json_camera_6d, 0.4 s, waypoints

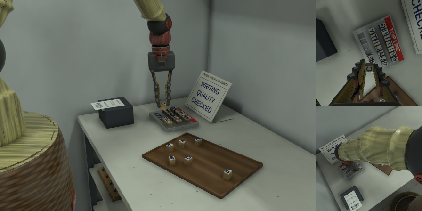R 18 -19 1197, 5 93 36, 100 -7 5, 19. Base. Camera 531, 0 -93 -37
{"arm": {"position": [0.018, -0.019, 1.197], "rotation": [-0.067, -0.359, 0.931, 0.997, -0.068, 0.046], "gripper": 0.019}, "base": [0.000, 0.000, 0.000]}

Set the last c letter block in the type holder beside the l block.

{"arm": {"position": [0.015, -0.004, 1.234], "rotation": [-0.404, -0.329, 0.854, 0.913, -0.205, 0.353], "gripper": 0.009}, "base": [0.000, 0.000, 0.000]}
